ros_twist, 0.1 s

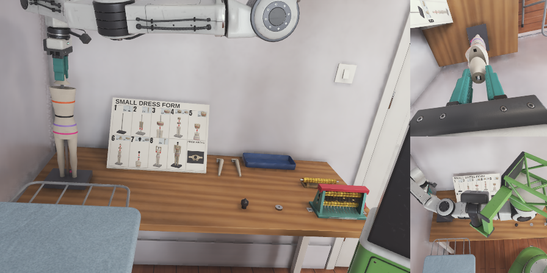R 969 145 409, 2 1 -100, -61 79 0, 27. Base. Camera -2 776 683, 48 -79 -38, -82 -56 10

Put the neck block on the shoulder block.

twist: {linear: {x: -0.002, y: -0.004, z: -0.017}, angular: {x: 0.00, y: 0.00, z: 0.00}}
gripper: {position: 0.001}
cmd_vel: {linear: {x: 0.000, y: 0.000}, angular: {z: 0.00}}
